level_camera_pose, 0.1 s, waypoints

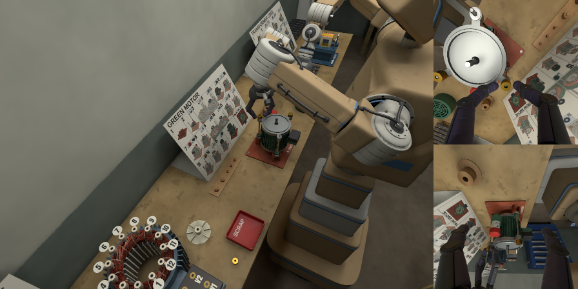R 255 682 845, -30 84 -45, 83 0 -56, 126, tips 0 -75 146, 0 74 147. L 112 688 736, 0 100 0, -98 0 -19, 26, tips 0 21 146, 0 -21 147. Base. Camera 862, -7 76 65, 100 9 0
R564670461470584455583500444126t500500500i500500500 L528672434500600500402500481026t500500500i500500500 B500500500

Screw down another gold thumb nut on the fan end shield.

Ri500499500 L528672434500600500421500439026
